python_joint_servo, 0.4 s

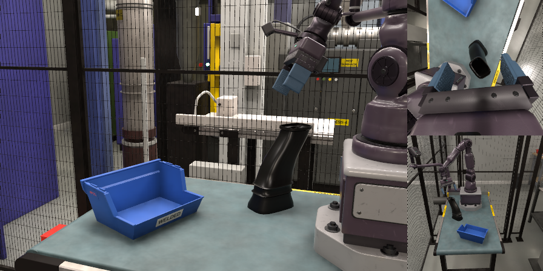R joints 42 2 -19 133 37 57 76, 203 -179 1106, 40 31 -86, 36 -92 -16, 94. Camera 93 693 1186, 32 -92 -22, -94 -33 0
arm.servo_j([0.737, 0.027, -0.334, 2.318, 0.649, 1.000, 1.323])
arm.gripper.move(0.094)

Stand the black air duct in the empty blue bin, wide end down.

arm.servo_j([0.931, 0.270, -0.424, 2.325, 0.898, 1.229, 0.777])
